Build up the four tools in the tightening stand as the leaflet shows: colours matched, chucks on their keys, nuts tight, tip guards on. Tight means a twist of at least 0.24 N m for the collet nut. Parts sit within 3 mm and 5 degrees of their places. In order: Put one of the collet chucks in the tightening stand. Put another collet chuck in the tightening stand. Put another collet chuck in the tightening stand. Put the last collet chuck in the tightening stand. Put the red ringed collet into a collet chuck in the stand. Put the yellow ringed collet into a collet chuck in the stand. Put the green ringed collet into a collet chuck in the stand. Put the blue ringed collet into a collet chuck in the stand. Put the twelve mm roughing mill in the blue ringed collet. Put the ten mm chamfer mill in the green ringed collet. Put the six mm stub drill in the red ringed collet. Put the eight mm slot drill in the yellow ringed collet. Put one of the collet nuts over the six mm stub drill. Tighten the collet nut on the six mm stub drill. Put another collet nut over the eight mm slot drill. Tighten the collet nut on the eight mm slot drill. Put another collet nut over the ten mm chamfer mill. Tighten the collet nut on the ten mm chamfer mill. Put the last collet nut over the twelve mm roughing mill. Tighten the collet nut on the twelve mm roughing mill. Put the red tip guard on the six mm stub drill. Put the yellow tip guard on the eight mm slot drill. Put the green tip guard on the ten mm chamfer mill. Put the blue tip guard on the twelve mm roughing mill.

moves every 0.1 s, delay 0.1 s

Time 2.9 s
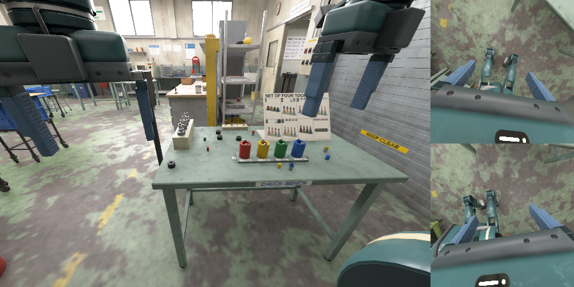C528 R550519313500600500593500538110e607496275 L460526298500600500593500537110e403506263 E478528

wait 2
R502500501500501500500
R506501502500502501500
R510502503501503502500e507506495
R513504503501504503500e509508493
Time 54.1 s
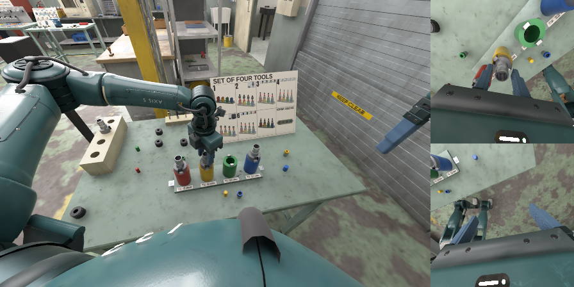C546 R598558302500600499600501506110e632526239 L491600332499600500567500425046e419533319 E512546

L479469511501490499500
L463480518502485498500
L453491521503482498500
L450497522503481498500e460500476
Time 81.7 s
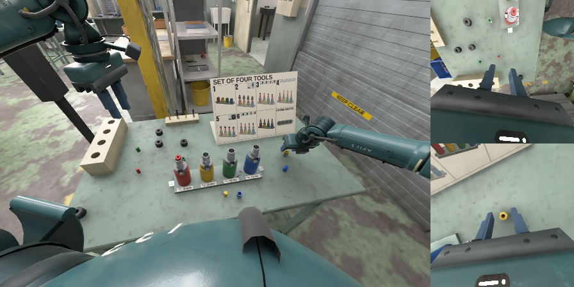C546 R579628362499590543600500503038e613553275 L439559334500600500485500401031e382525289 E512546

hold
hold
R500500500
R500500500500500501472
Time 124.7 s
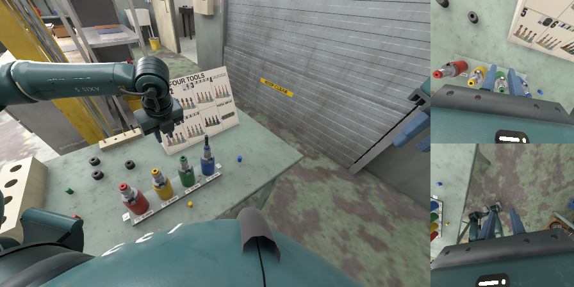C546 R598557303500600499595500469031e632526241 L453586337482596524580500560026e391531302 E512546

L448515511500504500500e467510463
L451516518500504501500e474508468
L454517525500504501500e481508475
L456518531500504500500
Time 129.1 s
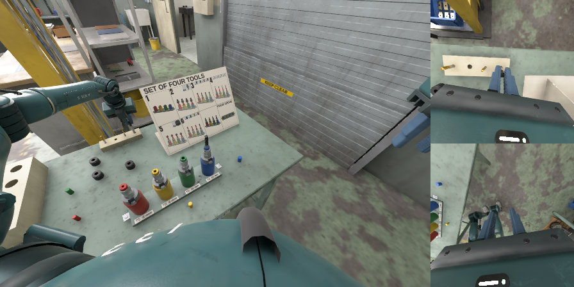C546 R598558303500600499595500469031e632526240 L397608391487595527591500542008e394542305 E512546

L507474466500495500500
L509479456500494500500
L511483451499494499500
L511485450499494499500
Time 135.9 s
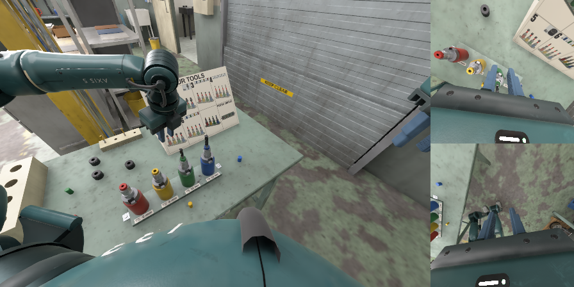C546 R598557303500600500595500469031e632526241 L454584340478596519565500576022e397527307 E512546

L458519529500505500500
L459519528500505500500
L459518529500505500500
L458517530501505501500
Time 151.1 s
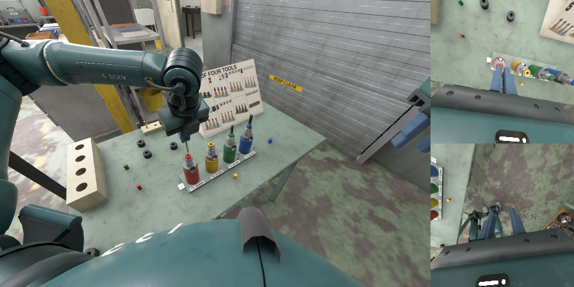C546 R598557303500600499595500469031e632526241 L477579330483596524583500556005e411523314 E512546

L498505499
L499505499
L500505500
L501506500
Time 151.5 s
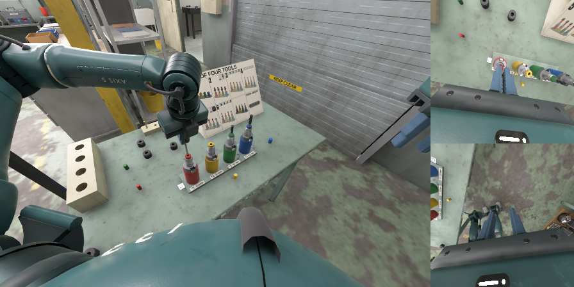C546 R598557303500600499595500469031e632526241 L476581330483596524583500556005e411524314 E512546

L500506500
L499505500
L499503500
L500504500
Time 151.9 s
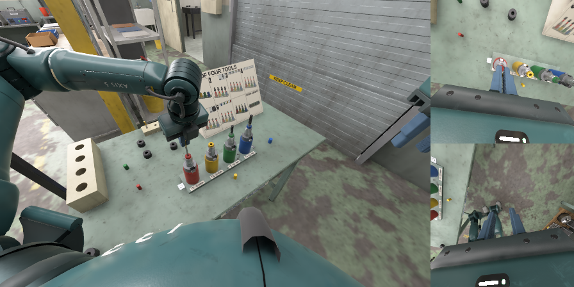C546 R598557303500600500595500469031e632526241 L476583330483596524583500556005e411525315 E512546

L501505500
L501506500
L500506500
L500506500
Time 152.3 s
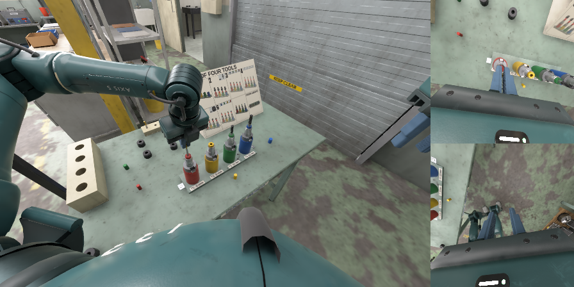C546 R598557303500600500595500469031e632526241 L476585330483596524583500556005e411526315 E512546

L500506500
L500506499
L500505499
L500505500
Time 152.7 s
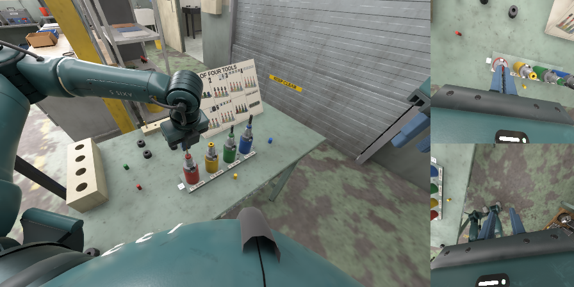C546 R598557303500600499595500469031e632526240 L476588330483596524583500556005e411527315 E512546

L500506500
L500506500
L500506500
L500505500
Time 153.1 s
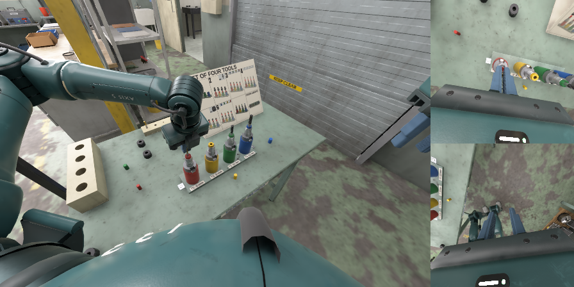C546 R598557303500600500595500469031e632526241 L476590330483596524583500556005e411528316 E512546

L501504500
hold
L500500500
hold
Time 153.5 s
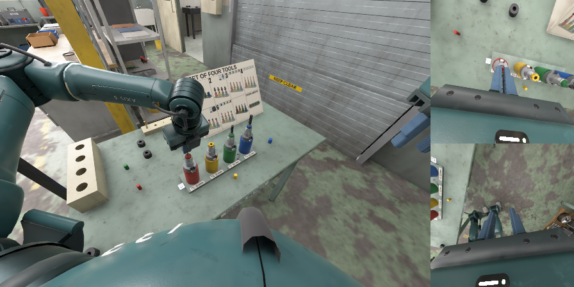C546 R598558303500600500595500469031e632526241 L476591330483596524583501556005e412529316 E512546

hold
hold
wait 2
L500500500500500500514
L500500500500500499512
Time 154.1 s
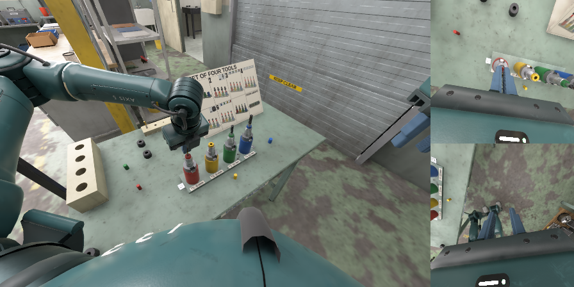C546 R598557303500600499595500469031e632526241 L476591330483596524583500556008e411529316 E512546

hold
hold
hold
hold
L500492500
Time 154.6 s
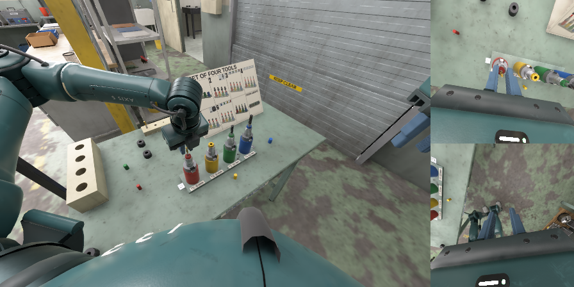C546 R598557303500600500595500469031e632526241 L476591330484596524583500556017e411529315 E512546

L499482502501501501508
L493476509501502501500
L485477517501503501500
L475491528501504501500
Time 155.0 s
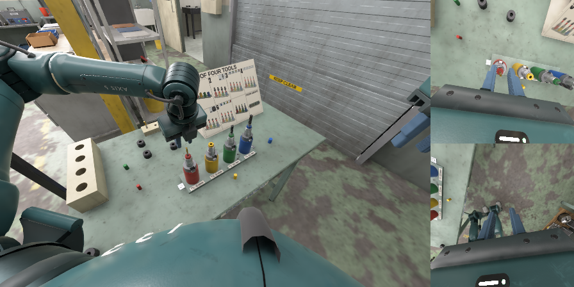C546 R598558303500600500595500469031e632526241 L472581335484595526585500553025e408525313 E512546

L467506537502505501500
L463516541502505501500
L463518542502505501500
L464519541503506502500
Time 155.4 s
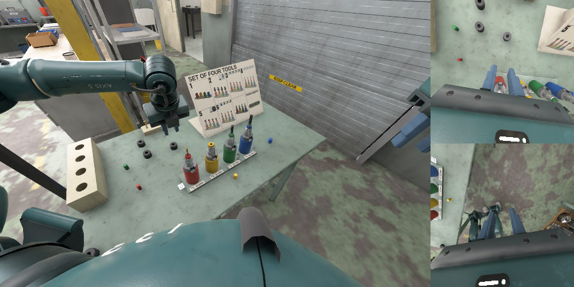C546 R598557303500600500595500469031e632526240 L458587350485595529588500548025e398530307 E512546

L464519541503506502500
L464520541503505501500e489506491
L463519542503505501500
L463518541503506501500
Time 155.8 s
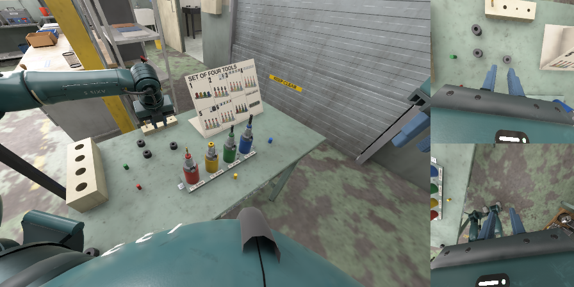C546 R598557303500600499595500469031e632526241 L440595370485593534592500539025e393533303 E512546

L464517540503506501500
L465517540503505501500
L466517540503505501500
L467518540503505501500
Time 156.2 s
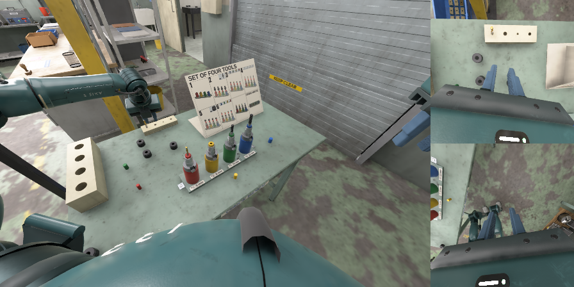C546 R598557303500600500595500469031e632526241 L427602385487592538594500533025e393537304 E512546

L468518538502505500500
L473516532502505500500
L479513526502504500500
L484510520502503500500
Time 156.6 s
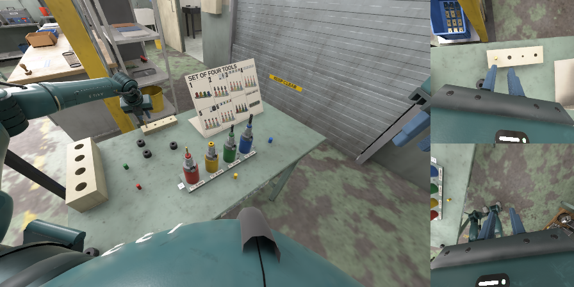C546 R598557303500600500595500469031e632526241 L414609399489591541596500526025e397541307 E512546

L488508516502502500500
L492505510
L496503506501501500500
L498501503
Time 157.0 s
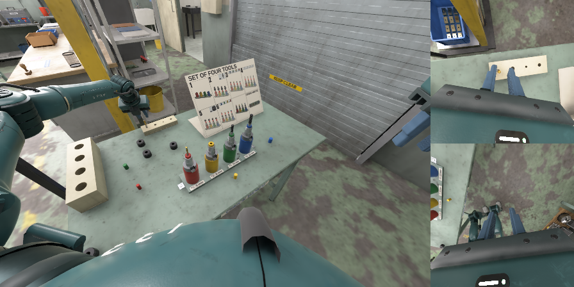C546 R598557303500600500595500469031e632526241 L410611404490590543597500524025e400544309 E512546

hold
hold
L500500500
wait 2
L500507499
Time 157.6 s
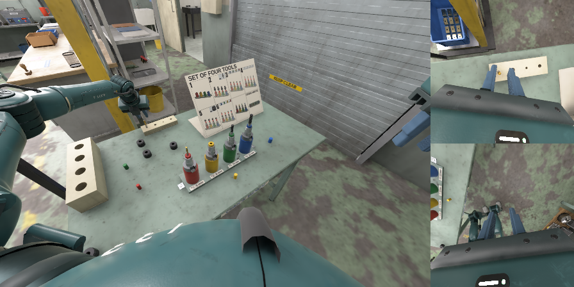C546 R598557303500600499595500469031e632526241 L410611404490590543597500524025e400544309 E512546

L499515498
L499518498
L500517499
L501512500
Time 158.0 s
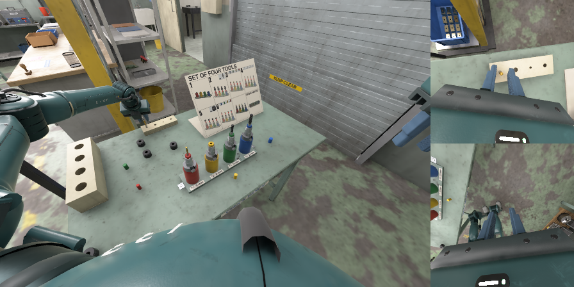C546 R598557303500600500595500469031e632526241 L410618403490590543597500524025e401547310 E512546

L501508500
L500504500
hold
hold
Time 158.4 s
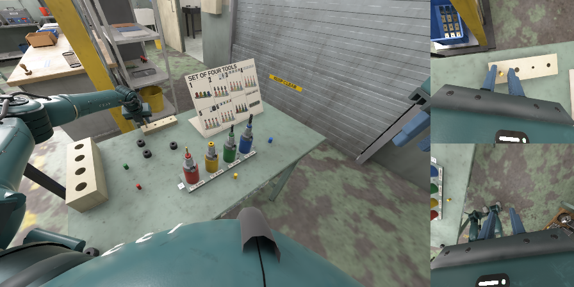C546 R598557303500600500595500469031e632526241 L410620403490590543597500524025e401548310 E512546

L500500500500499500476
hold
hold
hold
hold
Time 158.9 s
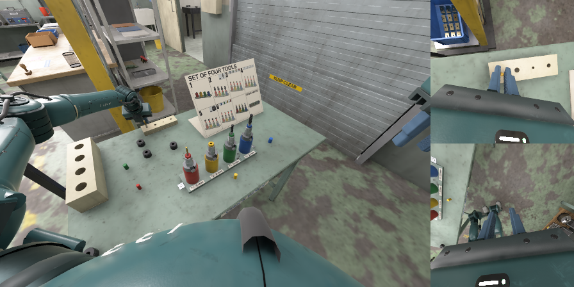C546 R598557303500600499595500469031e632526241 L410620403489590543597500525007e401548310 E512546

hold
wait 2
L500492500
L500483500
L502475498
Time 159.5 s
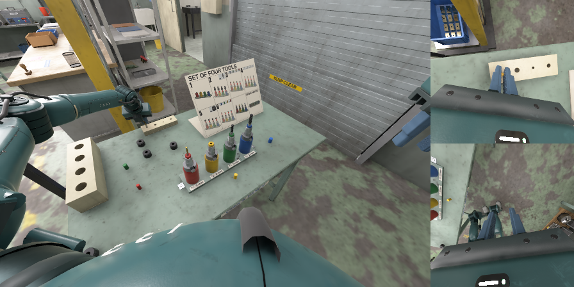C546 R598557303500600499595500469031e632526241 L410617403489590543597500525007e400546310 E512546

L505472496e493482496
L516470489e491481495
L528471481
L536477475
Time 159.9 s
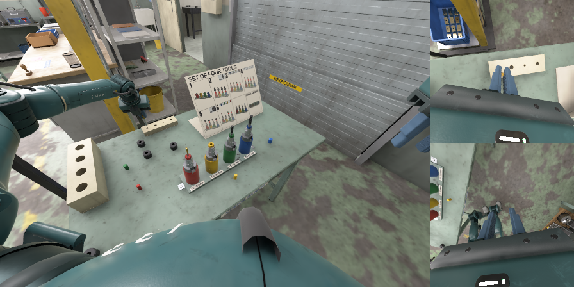C546 R598558303500600500595500469031e632526241 L415607400489590543597500525007e396540307 E512546

L540481473
L540484471
L540483471
L541483470
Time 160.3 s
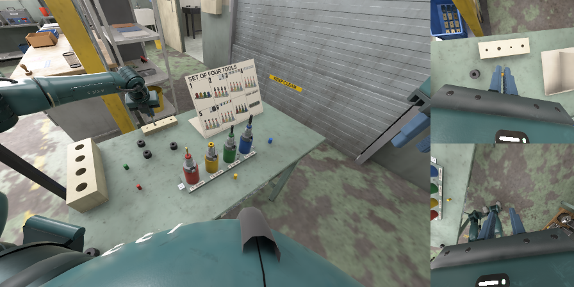C546 R598557303500600499595500469031e632526241 L434597387489590543597500525007e394536305 E512546

L543483470
L543482470
L542482470e512487508
L541483470
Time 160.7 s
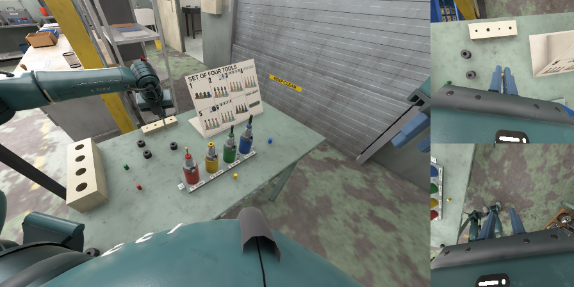C546 R598557303500600499595500469031e632526241 L452589374489590543597500525007e397531307 E512546

L541484470
L542484472
L543484473
L543484472
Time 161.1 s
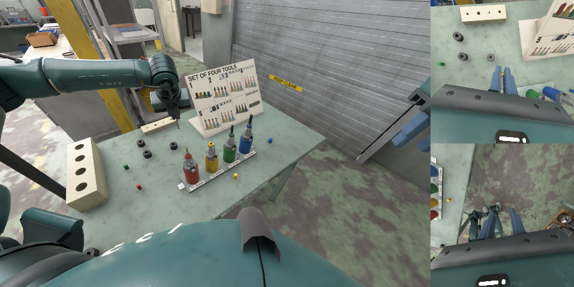C546 R598557303500600499595500469031e632526241 L470582362489590543597500525007e406527312 E512546

L543484471
L541484472
L537485473
L530490477
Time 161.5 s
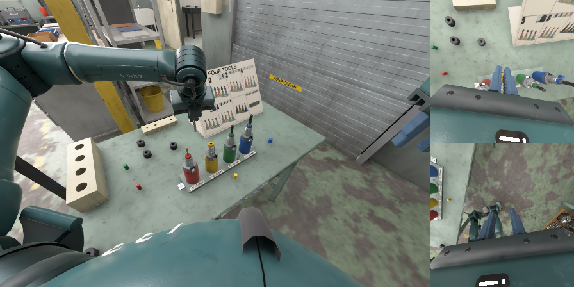C546 R598557303500600499595500469031e632526241 L485576351489590543597500525007e419522318 E512546

L524497481
L517506487
L510511493499501500500
L504511498e505501502
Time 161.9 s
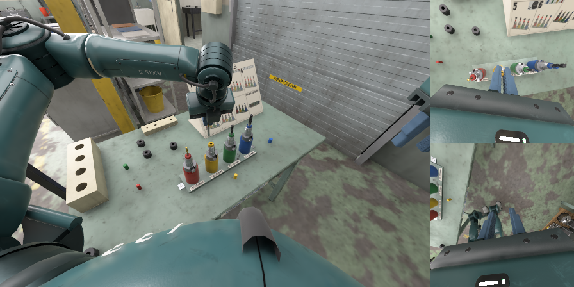C546 R598557303500600499595500469031e632526241 L494576344489590543597500525007e426522320 E512546

L502508500
L501504500
hold
hold
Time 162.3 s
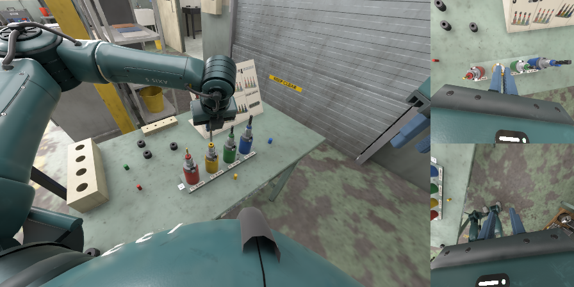C546 R598558303500600499595500469031e632526240 L495580343490590542597500524007e427523320 E512546

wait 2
L500501500
L500503501
L500505501
L500505501
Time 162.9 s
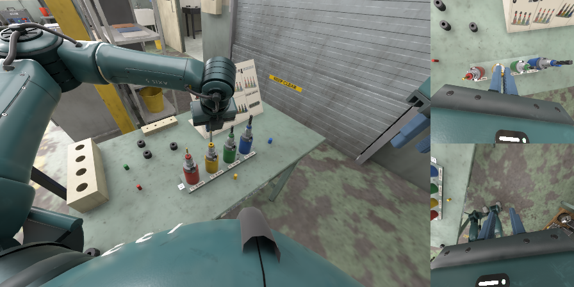C546 R598558303500600499595500469031e632526240 L495581344489590542597500524007e427523320 E512546

L500505500
L500506499
L500506499
L500505500
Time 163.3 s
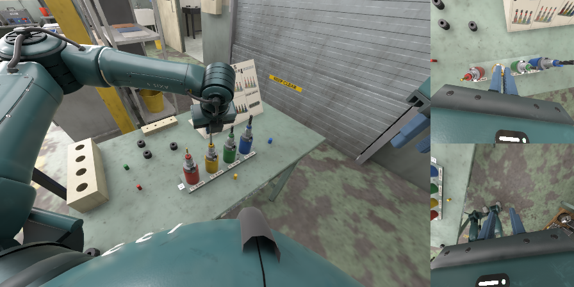C546 R598558303500600500595500469031e632526240 L495583344489590542597500524007e427525320 E512546

L500504502
L500504501
L500504500
L500505500
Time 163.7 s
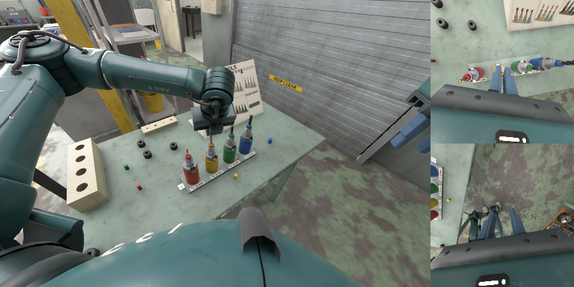C546 R598558303500600500595500469031e632526240 L495585344490590542597500524007e427526321 E512546

L499506500
L499506500
L499505500
L500505500
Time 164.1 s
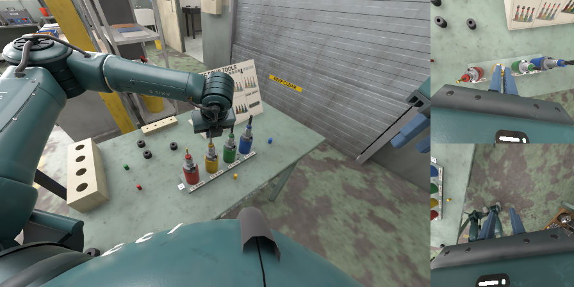C546 R598558303500600500595500469031e632526240 L495587344490590542597500524007e427527321 E512546

L500506500
L500506500
L500505500
L499505500
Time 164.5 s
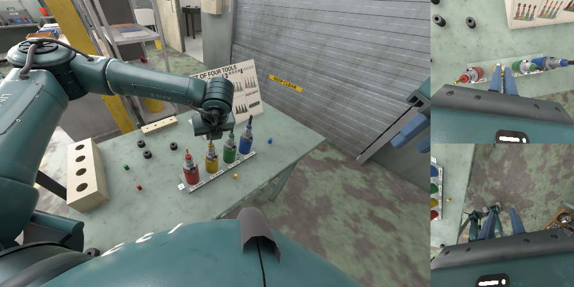C546 R598558303500600499595500469031e632526240 L495590344490590542597500524007e427528321 E512546

L499505500
L500505501
L500505501500499501500
hold
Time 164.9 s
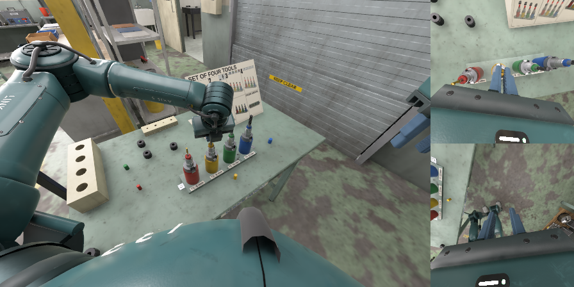C546 R598558303500600500595500469031e632526240 L495592344489590542597500524007e428529321 E512546

hold
L499502500500500500514
L499502500500500500512
hold
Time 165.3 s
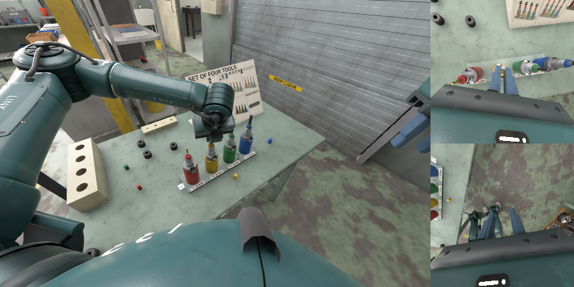C546 R598558303500600499595500469031e632526240 L495592344489590542597500525017e428529321 E512546

hold
hold
hold
hold
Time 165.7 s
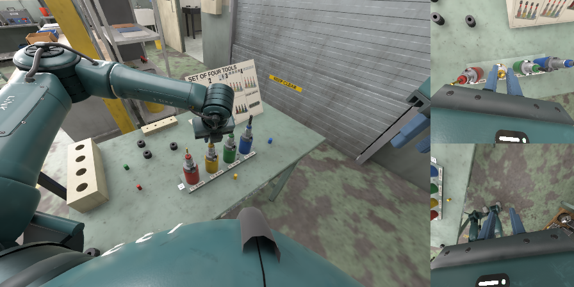C546 R598558303500600499595500469031e632526240 L495592344489590542597501525019e428529321 E512546

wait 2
L500491500
L499483500500498500534
L493478500499488499500
L486479501497475499500
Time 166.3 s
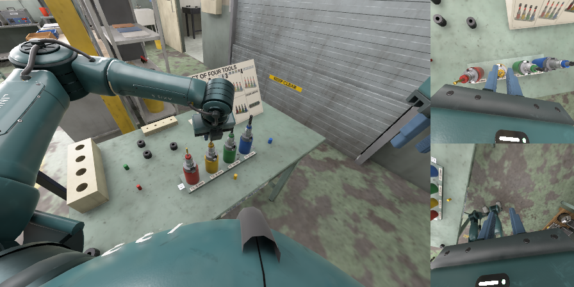C546 R598558303500600500595500469031e632526240 L494587344488590542596500528027e427526321 E512546

L476493503496462498500
L468508504496453497500
L463517505496449496500
L465519505497449495500e484512497
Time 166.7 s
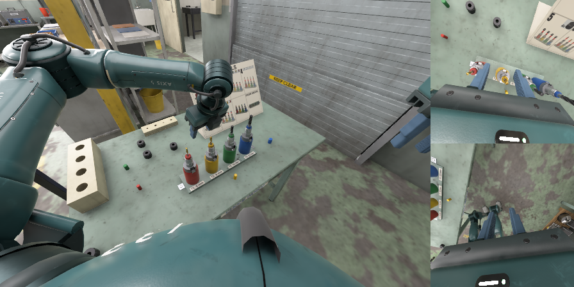C546 R598558303500600500595500469031e632526240 L483586345472593524564500577053e424529321 E512546

L467520504498449495500
L468520503499449494500
L469520504500449494500
L469520506501449495500
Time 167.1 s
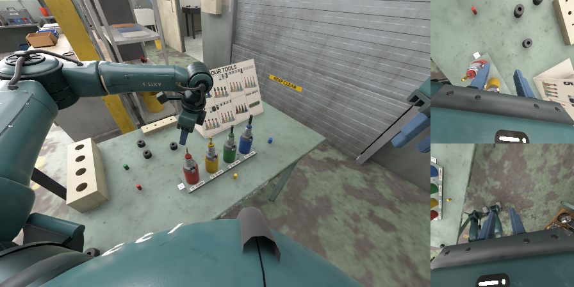C546 R598558303500600500595500469031e632526240 L469594346472596498494500600053e415535318 E512546

L470521507503449495500
L471521507504449495500
L471521508504449496500e473508485
L471521509505449497500
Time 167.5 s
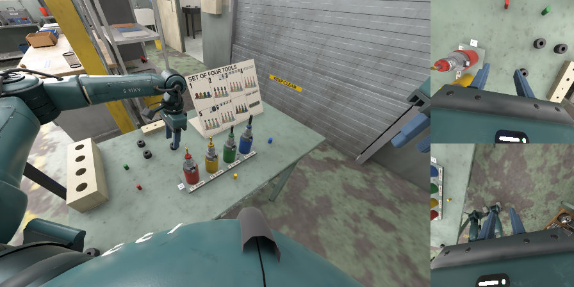C546 R598557303500600500595500469031e632526240 L455604350488598484420500560053e404540312 E512546

L471520510506449498500
L470520510506449499500
L469520510506449500500
L468520510506449500500
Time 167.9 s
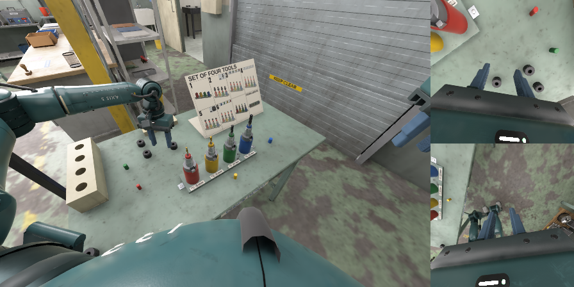C546 R598557303500600500595500469031e632526241 L444612354500599488400500498053e394543305 E512546

L469520510506451502500
L471519510505454503500e489502488
L475515508504460503500e493500493
L478512506503467502500
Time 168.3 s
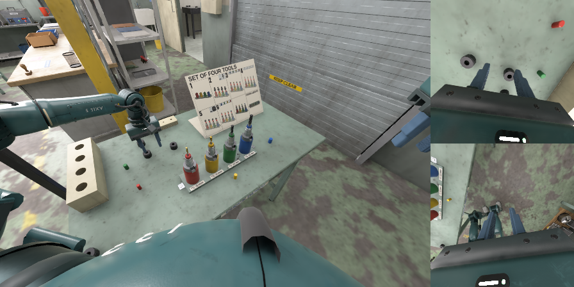C546 R598558303500600500595500469031e632526240 L430621358502600498430500429053e389545299 E512546

L484510504502476502500
L488507503501482502500
L492505501500488501500
L495503501500492501500
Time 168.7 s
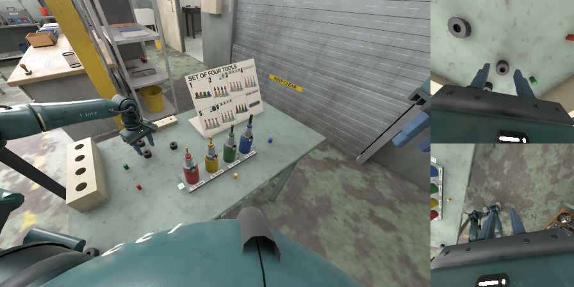C546 R598557303500600500595500469031e632526241 L425624360500600500452500412053e388545298 E512546

hold
L500501500
hold
hold
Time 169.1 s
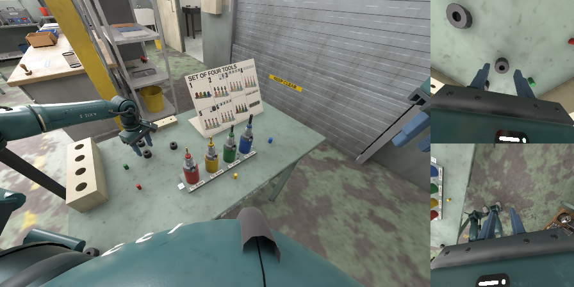C546 R598557303500600500595500469031e632526241 L424625360500600500456500410053e388546298 E512546

hold
L499507500
L498515501
L498518501
L499516500
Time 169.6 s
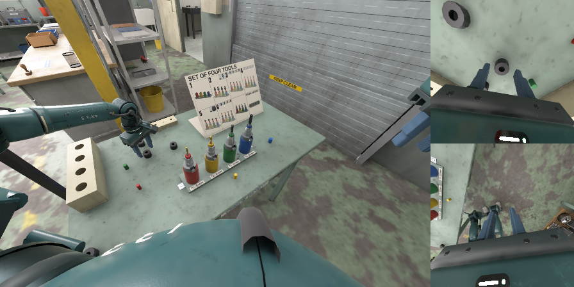C546 R598557303500600499595500469031e632526241 L423630360500600500456500410053e389547299 E512546

L500512500
L500508500
L500504500
hold
